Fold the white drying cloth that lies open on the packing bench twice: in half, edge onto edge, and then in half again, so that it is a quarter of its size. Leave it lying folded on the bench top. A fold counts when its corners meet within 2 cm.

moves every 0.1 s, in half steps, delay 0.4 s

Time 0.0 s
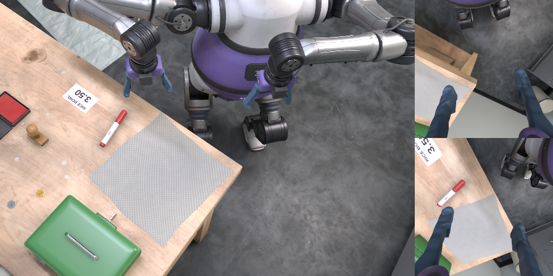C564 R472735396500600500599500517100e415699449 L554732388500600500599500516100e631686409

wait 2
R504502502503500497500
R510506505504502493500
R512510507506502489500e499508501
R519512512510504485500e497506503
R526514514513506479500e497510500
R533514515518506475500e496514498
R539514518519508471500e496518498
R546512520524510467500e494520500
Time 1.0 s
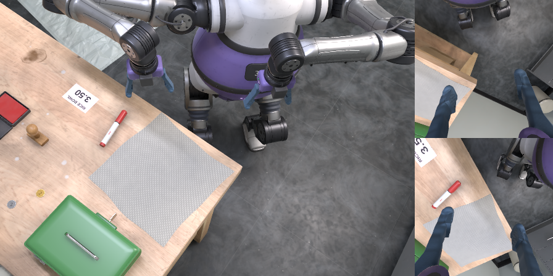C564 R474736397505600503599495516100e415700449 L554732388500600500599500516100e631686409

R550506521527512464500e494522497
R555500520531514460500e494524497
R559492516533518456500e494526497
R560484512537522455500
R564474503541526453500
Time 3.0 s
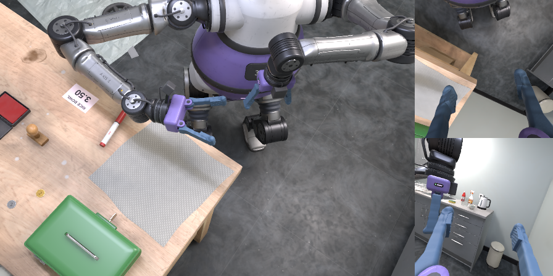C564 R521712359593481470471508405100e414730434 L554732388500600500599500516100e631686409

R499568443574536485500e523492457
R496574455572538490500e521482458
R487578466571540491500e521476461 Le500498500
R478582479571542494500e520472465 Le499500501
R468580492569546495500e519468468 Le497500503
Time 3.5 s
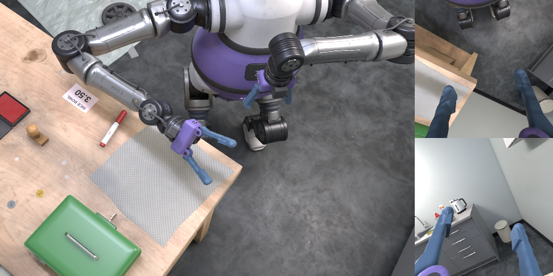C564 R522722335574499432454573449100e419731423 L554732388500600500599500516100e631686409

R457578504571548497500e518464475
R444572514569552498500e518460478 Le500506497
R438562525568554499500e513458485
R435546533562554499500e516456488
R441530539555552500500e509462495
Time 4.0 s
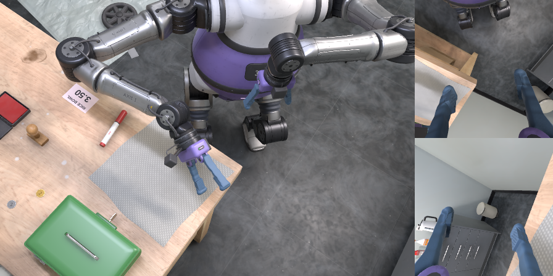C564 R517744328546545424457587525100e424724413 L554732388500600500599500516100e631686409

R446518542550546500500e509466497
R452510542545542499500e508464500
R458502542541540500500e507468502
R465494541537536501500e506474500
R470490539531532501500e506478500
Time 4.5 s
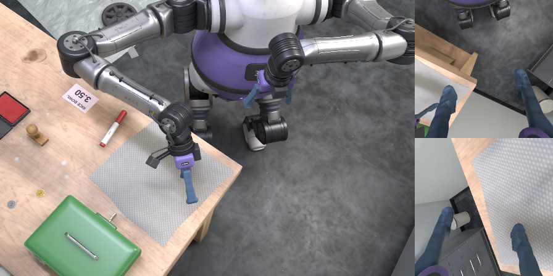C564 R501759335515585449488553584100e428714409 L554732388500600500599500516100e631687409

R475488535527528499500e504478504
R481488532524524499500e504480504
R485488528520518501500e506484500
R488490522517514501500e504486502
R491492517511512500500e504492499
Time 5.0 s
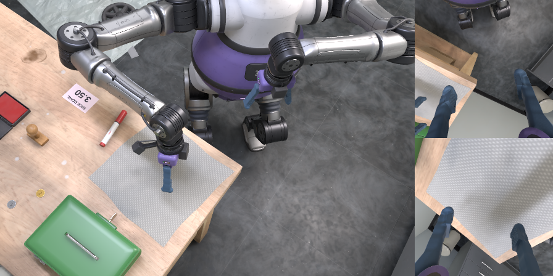C564 R490759347502598481522518596100e429706410 L554732388500600500599500516100e631686409

R495494510508508500500e503492500
R497496506
R499498501
hold
hold
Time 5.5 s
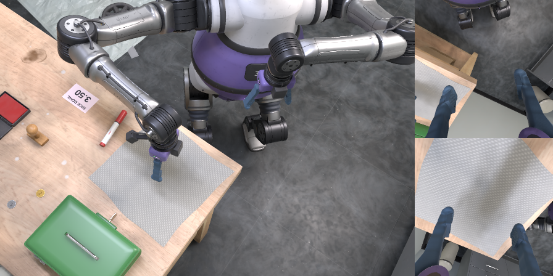C564 R486756354500600498539502592100e429702412 L554732388500600500599500516100e631687409

R500502500500500500480 L472510499496474507460
L443522498491446511460
R500502500 L434526499490438512460
R500504500 L438524498490438515460
R501504501 L443526498492438518460
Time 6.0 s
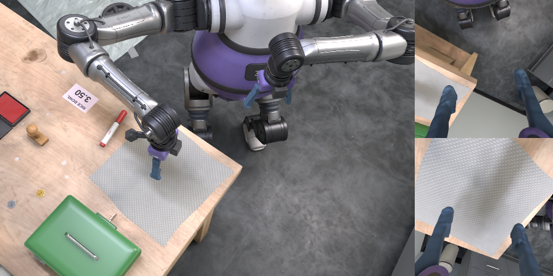C564 R485756354500600500540500592100e429701412 L553732388499600499598501519100e631687409

R500506500 L445526497495440521474e472490505
R499508499 L448526497495440521500
R499510499 L451526497495438521500
R499510499 L455526496498440524500
R497512497 L456526494499442525500
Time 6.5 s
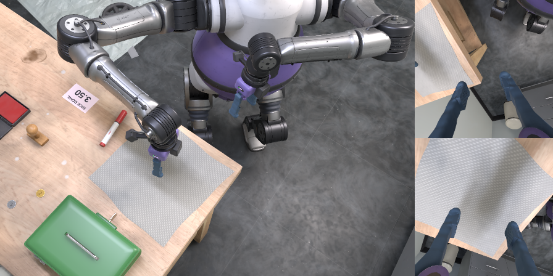C564 R485757354500600500540500592080e429702412 L537739388489599488570516570045e622685409

R497512497 L459528494501442527500
R496514496 L463528496501440527500
R496516496 L468528495502442528500
R496516496 L469528493505444531500e477488511
R495518494 L473528492506444533500e478488512
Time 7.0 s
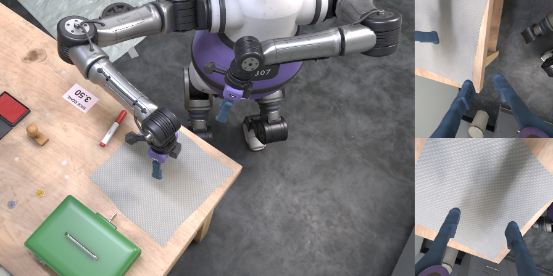C564 R485760354500600500540500592080e429703412 L523747386479595476516527595034e614682411

R495518494 L476530492506444533500
R495520494 L479530492506444533500
R495522494 L482528492509448533500
R493526493 L483532491508460529500
R495526491 L486536491505470520500e482516495
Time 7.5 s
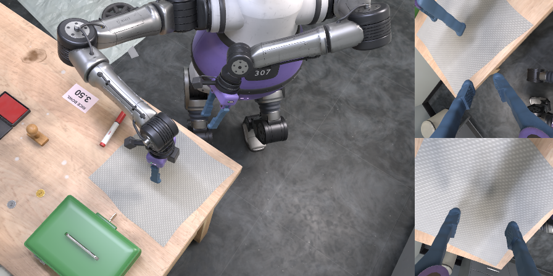C564 R484764352500600500540500592080e429704411 L515755385469588465457520588034e608680413

R496518496 L492522494502484511500e492516491
hold
L501500501
hold
R499502499
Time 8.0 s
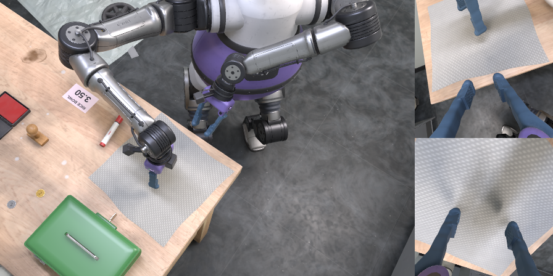C564 R482771351500600500540500592080e429706410 L510764382463582457425501566034e601681414

R499510499
R500520500501502501500
R500526500
R500524497
R501520499
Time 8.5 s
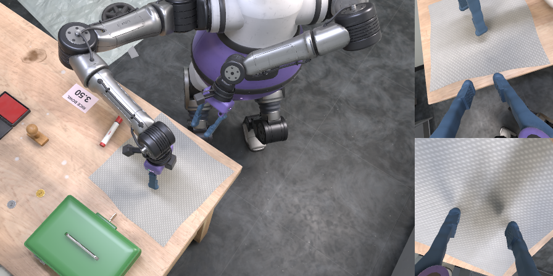C564 R482771350500600500540500592080e429707410 L510764382463582457424500565034e601681414

R500518500
R500514500
R499512501500500500500
R499510501
R499508501
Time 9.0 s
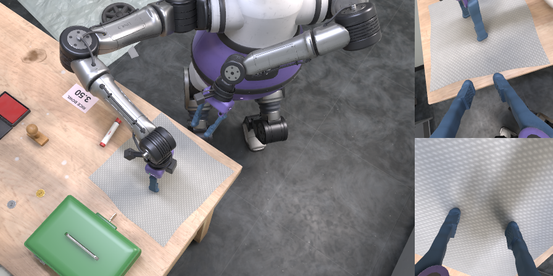C564 R482777350500600500541500591080e429708409 L510764382463582457424500565034e601681414

hold
R500506500
R499506501500492500500
R499506501500484500500
R500506500500476500500
R501506499500470500500
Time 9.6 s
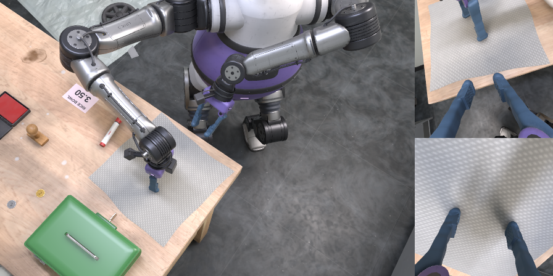C564 R482777350500600500541500591080e429709409 L510764382463582457424500565034e601681414

R504506499500466503500
R510506499500466503500
R518506499500466500500
R524506499500466500500
R527506502500466500500
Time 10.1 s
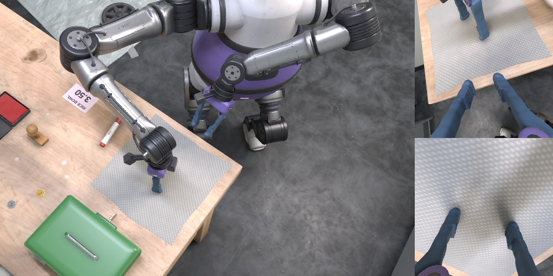C564 R482777350500600500522500598080e429709409 L510764382463582457424500565034e601681414

R525506504500466500500
R521506502500466500500
R518506502500466500500
R513506502500466500500
R507508502500466500500
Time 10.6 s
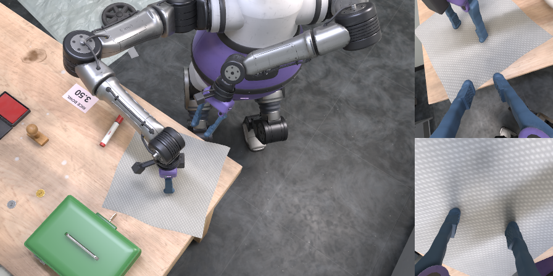C564 R488777350500600500490500600080e432709406 L510764382463582457424500565034e601681414

R500508500500466500500
R494506500500466500500
R489506500500466500500
R484508501500466500500
R480508499500466500500
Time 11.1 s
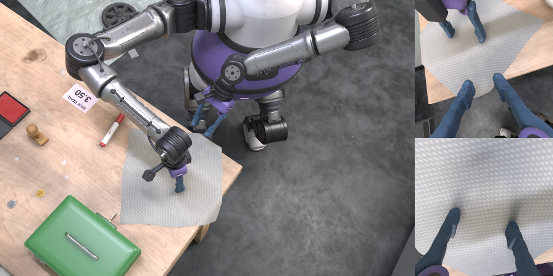C564 R492777350500600500460500592080e433710404 L510764382463582457424500565034e601681414

R475506499500466500500
R470506498500466500500
R469508499500466500500
R474508502500466500500
R480506502500466500500
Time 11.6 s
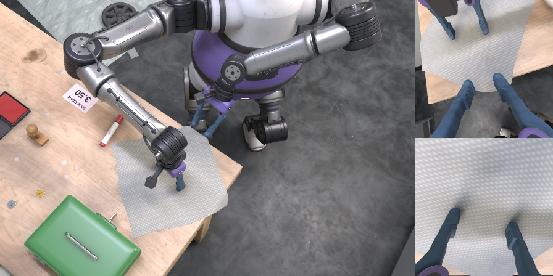C564 R488777350500600500433500574080e432711405 L510764382462582457424500565034e601681414

R489508502500466500500
R496508501500468500500
R497508500500472500500
R497506500500478500500
R499506501500488500500
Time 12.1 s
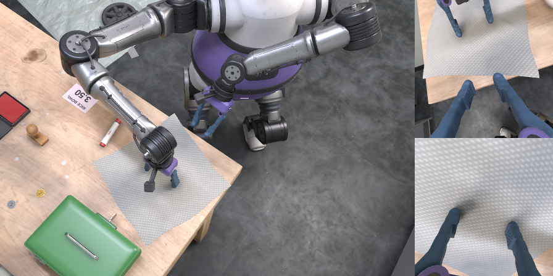C564 R482777350500600500413500550080e429713409 L510764382463582457424500565034e601681414

hold
hold
R499494501 L497502497
R496480498499500501490 L495502494
R482470478489510505460 L489504488500498500500
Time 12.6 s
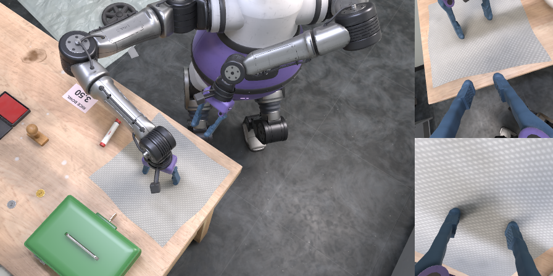C564 R482777350500600499406500533080e428714409 L510764382463582457424500565034e601681414

R469470458478520512460 L485504484e492524488
R455478441474524513460 L479506478500498500500e494536481
R448486433473524515478 L477508475500498500500e488536484
R450494438475522515500 L478512477e488536484
R457498445475522515500 L479514478500498500500e489542483
R461504449475522515500 L481518480e485538487
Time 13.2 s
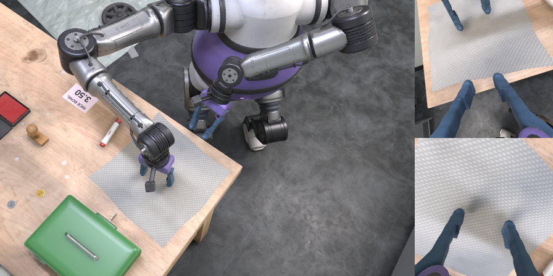C564 R478772345495599491408499540056e428712410 L508765380463582456424500565034e600684412

R465506454478520512500 L482522481e485532492
R478504471486512508500 L489514488e490520495
Le496506498
hold
hold
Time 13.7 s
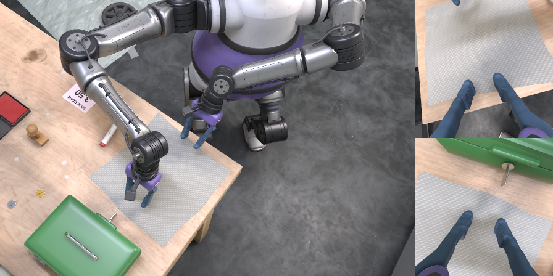C564 R466770329478593471420499559036e429712408 L502768374464582456423500563034e597695408

hold
hold
hold
R496516507501500499500 L496516501e502520493
R494532511 L494532503499502501500e503538486
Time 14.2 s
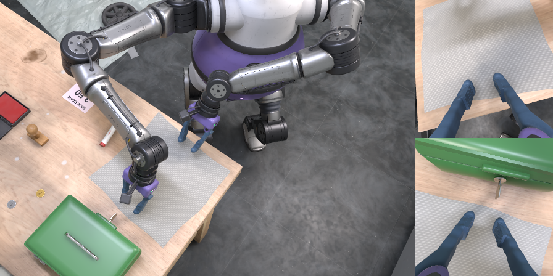C564 R463771325473590467423500564034e430712407 L501770372464582456423500563034e595697407

R494530508 L496530501e503532489
R497518503 L500518500e502520493
R500508500
hold
R500504500 L500504500
hold
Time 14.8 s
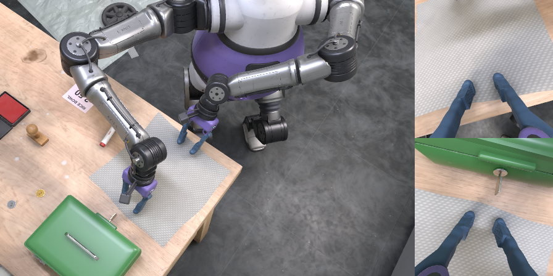C564 R462775327474591467423500564034e429714408 L500775372463582456423500564034e596703405

hold
R500506500
R500508500 L500506500
R500510500
hold
R500512500 L500508500
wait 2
R500512500501500499494 L500508500501500499494
R501512501 L501508501
R501512501501500499490 L501510501501500499490
R501512501 L501508501
R501512501501500499492 L501508501501500499492
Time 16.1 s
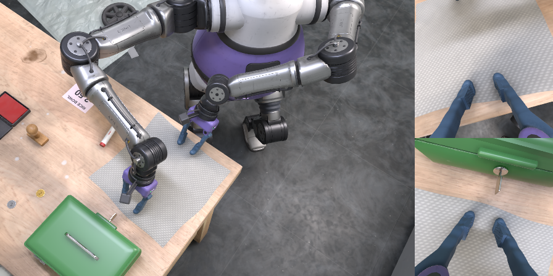C564 R462776327473590467423500564034e429714408 L500775372463581455423500564034e596704405

L501510501
R501512501500500500495 L501510501500500500495
hold
R500512503501500499497 L501510501501500499496
R501512504
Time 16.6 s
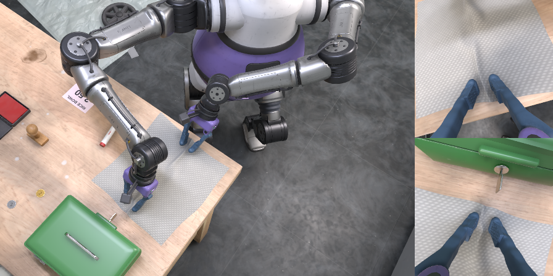C564 R462776327473591467423500564016e429714408 L500776373463582455423500564016e596704405

R503512503501500499495 L501508501501500499495
L503510503
hold
hold
R499510501
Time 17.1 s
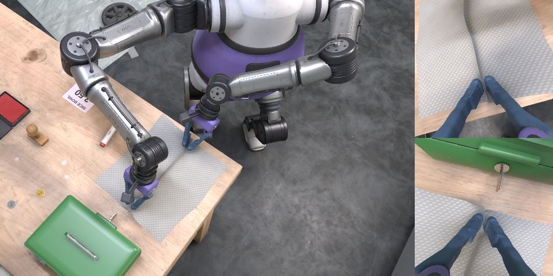C564 R463776328473591467423501564006e429714408 L501776373463581455423500564004e596704405

hold
hold
hold
hold
hold
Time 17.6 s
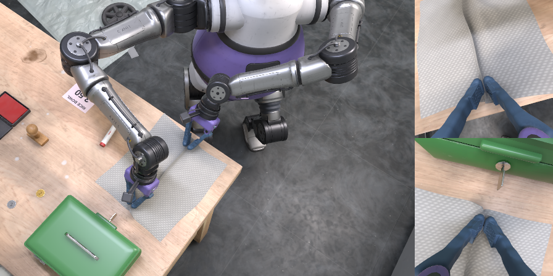C564 R463777328474591467423501563001e429714408 L501776374463581455423500564002e596704405

hold
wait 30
R497494500 L501492501
R496476498 L501474501
R496452498501502501500 L497450500503500503500
R494436503 L497434503504500504500
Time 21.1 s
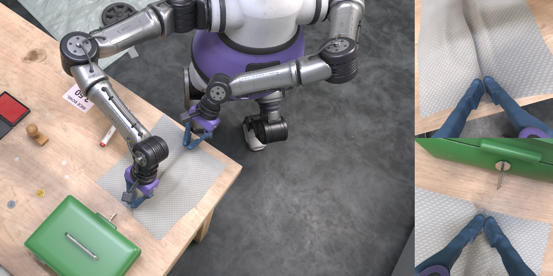C564 R463777328474591467423501564001e428714408 L501776374463581455423500564002e596704405

R494424505503500503500 L494424505507500507500
R490420510504500504500 L487420509510500510500
R487418512504500504500e500470511 L485418511511500515500
R481422515504500504500 L482422516512500516500
R480430516505500506500 L481430518514500517500
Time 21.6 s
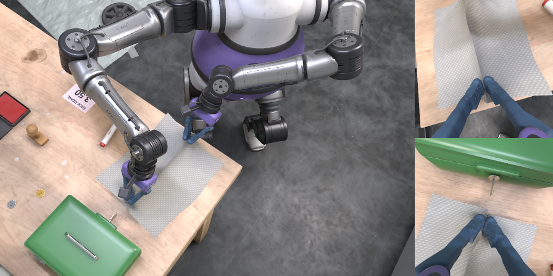C564 R462765328473591468423499564001e428712409 L501764374461582457423497564002e599700405

R480442516507500507500 L480442516516500518500
R488466511 L487468509511500512500
L497490503
hold
hold
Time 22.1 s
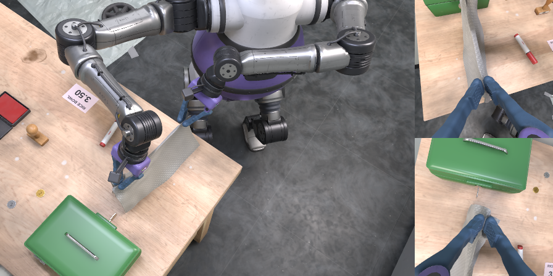C564 R457744332469591472423494564002e428705412 L496743378450580467425479562001e603695406

hold
hold
hold
hold
hold
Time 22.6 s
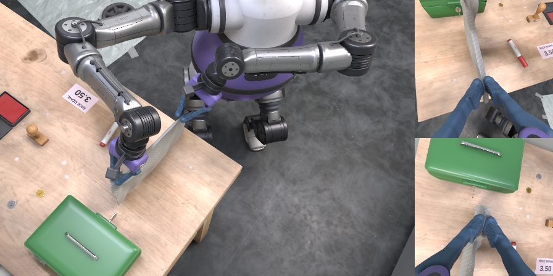C564 R456741333468591473423492564002e428704412 L495740379447579469426474562001e604696406

hold
hold
hold
hold
hold
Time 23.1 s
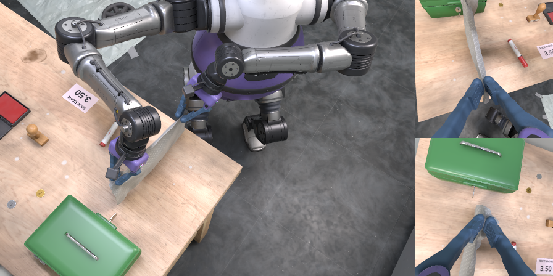C564 R456741333468591473423492564002e428704412 L495740379447579469426474562001e604696406

hold
hold
hold
hold
hold
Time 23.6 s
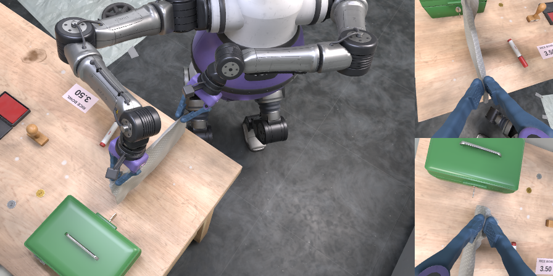C564 R456741333468591473423492564002e428704412 L495740379447579469426474562001e604696406

hold
hold
hold
hold
hold
hold
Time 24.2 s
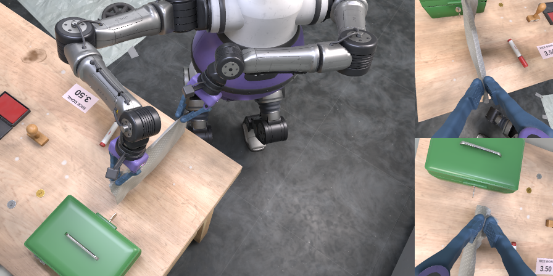C564 R456741333468591473423492564002e428704412 L495740379447579469426474562002e604696406

hold
hold
hold
hold
hold
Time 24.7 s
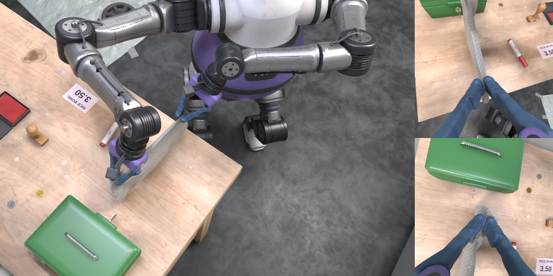C564 R456741333468591473423492564002e428704412 L495740379447579469426474562002e604696406

hold
hold
hold
hold
hold
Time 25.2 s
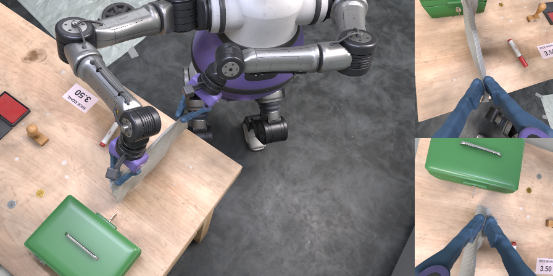C564 R456741333468591473423492564002e428704412 L495740379447579469426474562002e604696406

hold
hold
hold
hold
hold
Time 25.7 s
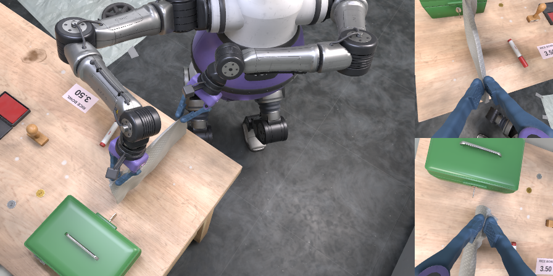C564 R456741333468591473423492564002e428704412 L495740379447579469426475562002e604696406

hold
hold
hold
hold
hold
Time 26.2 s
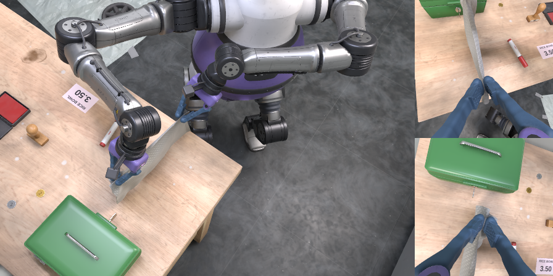C564 R456741333468591473423492564002e428704412 L495741379447579469426474562002e604696406

hold
hold
hold
hold
hold
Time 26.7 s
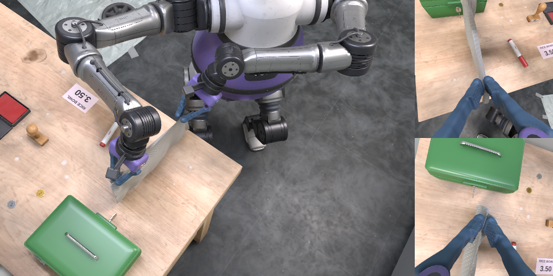C564 R457741333468591473423492564002e428704412 L495740379447579469426475562002e604696406

hold
hold
hold
hold
hold
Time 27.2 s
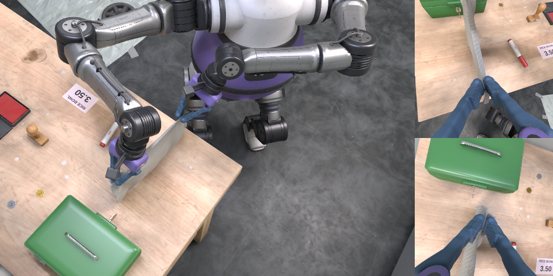C564 R457741333468591473423492564002e428704412 L495740379447579469426474562002e604696406

hold
hold
hold
hold
hold
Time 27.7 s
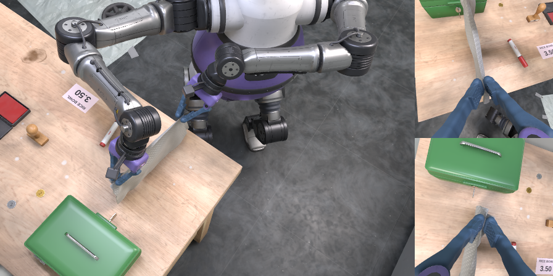C564 R457741333468591473423492564002e428704412 L495740379447579469426474562002e604696406

hold
hold
hold
hold
hold
